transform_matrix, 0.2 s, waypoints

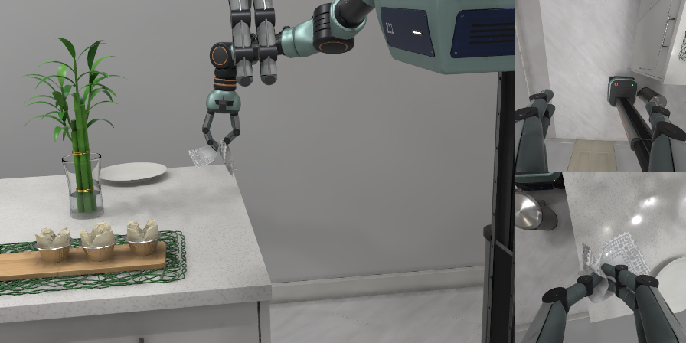R 385 -732 1017, 13 0 -99, 99 -5 13, 0, tips 0 -6 143, 12 9 145, -12 9 145. L 411 360 1341, 0 0 -100, 0 -100 0, 126, tips 0 75 145, 12 -74 147, -12 -74 147. Camera 485 1097 1415, -10 -96 -25, -99 12 -4
right matrix: 0.054 0.990 0.133 0.385 0.999 -0.054 -0.001 -0.732 0.006 0.133 -0.991 1.017; gripper: 0.000; thumb: 0.000 -0.006 0.143; index: 0.012 0.009 0.145; middle: -0.012 0.009 0.145
left matrix: 1.000 0.000 -0.001 0.411 0.000 -1.000 0.002 0.360 -0.001 -0.002 -1.000 1.341; gripper: 0.126; thumb: 0.000 0.075 0.145; index: 0.012 -0.074 0.147; middle: -0.012 -0.074 0.147

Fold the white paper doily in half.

right matrix: 0.053 0.989 0.141 0.407 0.999 -0.053 -0.004 -0.733 0.004 0.141 -0.990 1.019; thumb: 0.000 0.001 0.140; index: 0.012 0.004 0.143; middle: -0.012 0.004 0.143
left matrix: 1.000 0.000 -0.001 0.412 0.000 -1.000 0.000 0.360 -0.001 0.000 -1.000 1.341
